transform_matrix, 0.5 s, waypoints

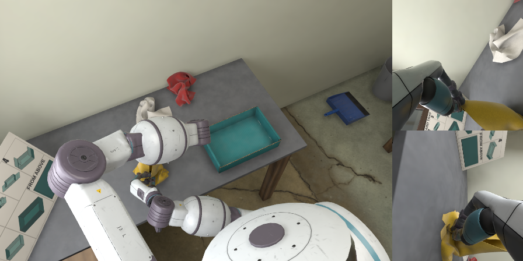R 673 83 778, 53 -53 -66, 75 65 8, 0, tips 21 50 154, 31 63 155, 6 63 154. L 739 34 927, 8 69 -72, -96 -14 -24, 0, tips 17 -47 154, 31 -54 152, 6 -63 155. Base. Camera 112 144 2007, 46 -24 -85, -51 -86 -4
right matrix: -0.390 0.752 0.531 0.673 0.541 0.654 -0.529 0.083 -0.745 0.081 -0.662 0.778; gripper: 0.000; thumb: 0.021 0.050 0.154; index: 0.031 0.063 0.155; middle: 0.006 0.063 0.154
left matrix: 0.265 -0.961 0.078 0.739 -0.711 -0.140 0.690 0.034 -0.652 -0.238 -0.720 0.927; gripper: 0.000; thumb: 0.017 -0.047 0.154; index: 0.031 -0.054 0.152; middle: 0.006 -0.063 0.155
base: 0.000 0.000 0.000

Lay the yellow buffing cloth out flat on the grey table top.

right matrix: -0.480 0.607 0.634 0.637 0.453 0.790 -0.414 0.069 -0.752 0.088 -0.654 0.812; thumb: 0.024 0.080 0.142; index: 0.028 0.043 0.146; middle: 0.007 0.054 0.150
left matrix: 0.266 -0.961 0.078 0.739 -0.710 -0.141 0.690 0.033 -0.652 -0.239 -0.720 0.927; thumb: 0.024 -0.079 0.141; index: 0.029 -0.043 0.146; middle: 0.007 -0.052 0.150
